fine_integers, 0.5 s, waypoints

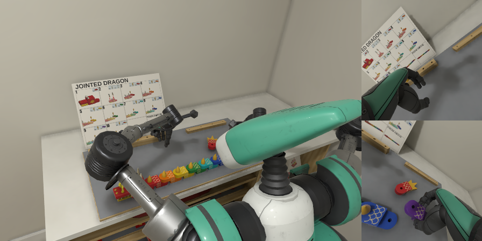R 533 -225 72, 0 0 -100, 99 -17 0, 33, tips 15 21 124, 24 69 125, 6 70 125, -10 43 56, -22 42 51. L 646 73 88, 2 -1 -100, -100 -1 -2, 31, tips 15 -24 124, 24 -70 125, 6 -70 125, -10 -40 66, -22 -39 59. Base. Camera -129 419 726, 75 -41 -53, -45 -89 6
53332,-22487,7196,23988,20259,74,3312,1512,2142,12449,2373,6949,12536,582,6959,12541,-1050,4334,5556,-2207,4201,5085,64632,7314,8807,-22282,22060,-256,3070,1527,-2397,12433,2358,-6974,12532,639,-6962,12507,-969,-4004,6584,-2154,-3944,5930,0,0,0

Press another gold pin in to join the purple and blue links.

51741,-20066,7496,21919,22603,224,1853,1608,3581,12152,2285,6120,12357,557,6228,12330,-1026,4280,5557,-2161,4198,5076,72810,17112,8817,-22289,22053,-140,3104,1467,-2348,12478,2318,-6990,12539,668,-6990,12586,-972,-3997,6586,-2137,-3953,5928,4,0,-2
